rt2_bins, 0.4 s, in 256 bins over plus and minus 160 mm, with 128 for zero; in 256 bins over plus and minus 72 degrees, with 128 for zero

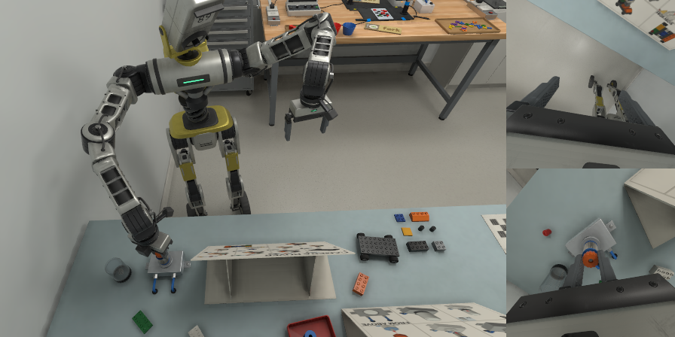R 602 -226 112, 0 1 -100, 60 80 0, 26. L 446 300 344, 0 0 -100, 0 -100 0, 110. Base. Camera 1025 -32 958, -61 17 -77, 28 96 -1

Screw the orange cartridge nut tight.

0 129 128 128 128 128 43 224 128 128 128 128 128 128 0 128 128 128
